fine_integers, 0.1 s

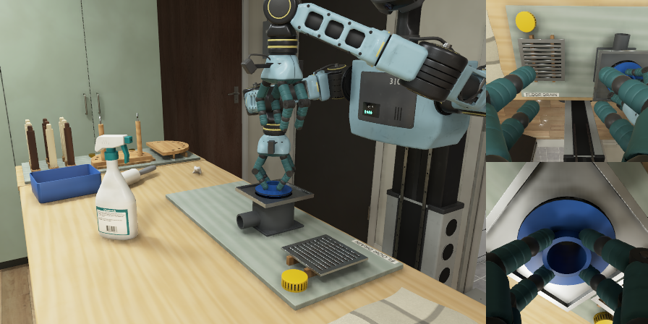R 451 -58 129, 1 2 -100, -71 71 1, 20, tips 19 -18 129, 19 18 130, -19 18 130, -19 -18 130. L 543 94 324, 0 0 -100, 0 -100 0, 55, tips 19 36 131, 19 -35 131, -19 -35 131, -19 35 131. Base. Camera 1025 765 458, -49 -83 -26, -86 50 0
45144,-5783,12878,-12013,28896,190,2004,1926,-1811,12913,1857,1813,12990,-1857,1789,12982,-1857,-1837,12993,54281,9443,32419,-31409,0,32,5461,1857,3553,13074,1857,-3528,13101,-1857,-3534,13099,-1857,3530,13100,0,0,0

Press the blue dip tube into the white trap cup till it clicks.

45055,-5866,12219,-12011,28897,199,522,1824,-215,12309,1957,-986,11491,-1757,-1010,11581,-1757,963,11494,54291,9453,32414,-31401,0,18,5485,1856,3576,13076,1857,-3567,13103,-1857,-3590,13104,-1857,3569,13102,9,-6,-1
